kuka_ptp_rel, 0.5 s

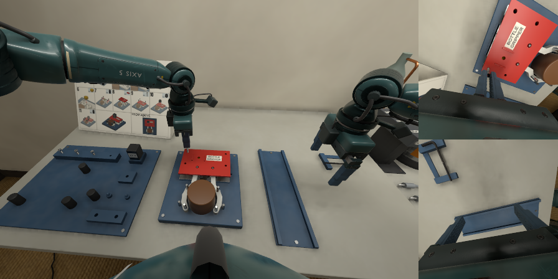R joints 94 69 -89 115 -87 93 -39, 401 -310 937, 0 0 -100, -100 9 0, 110. L joints 111 18 -120 85 -66 71 154, 498 73 919, 0 0 -100, -100 -10 0, 8. Torso joints 344. Base. Head 0 42. Camera 113 0 1279, 74 0 -67, 0 -100 0

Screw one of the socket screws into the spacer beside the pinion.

L: PTP_REL {A1 -0.53, A2 -0.13, A3 -0.27, A4 -0.02, A5 -0.38, A6 -0.56, A7 0.15}
L: GRIP(0.4)
